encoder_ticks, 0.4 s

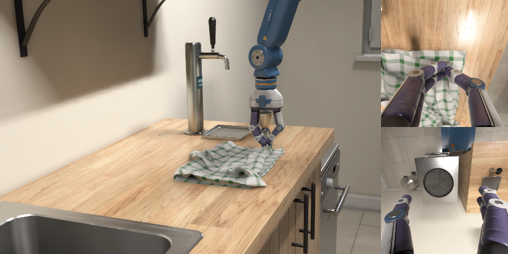R joints 164 1 84 -1 -79 -90, 532 -234 1334, 0 0 -100, 0 100 0, 126, tips 0 -75 146, 12 74 147, -12 74 147. L joints 131 22 111 -40 -22 20, 482 315 949, 0 0 -100, -100 0 0, 0, tips 0 8 145, 12 -4 147, -12 -4 147. Torso joints 838. Camera 76 1709 1340, 40 -88 -23, -91 -41 -4
3920,2063,3008,2034,1147,1021,126,0,-75,146,12,74,147,-12,74,147,3541,2300,3305,1597,1793,2277,0,0,8,145,12,-4,147,-12,-4,147,838

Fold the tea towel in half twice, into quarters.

3920,2063,3008,2034,1147,1021,126,0,-75,146,12,74,147,-12,74,147,3541,2300,3313,1588,1797,2288,0,0,-9,137,12,11,140,-12,10,140,838
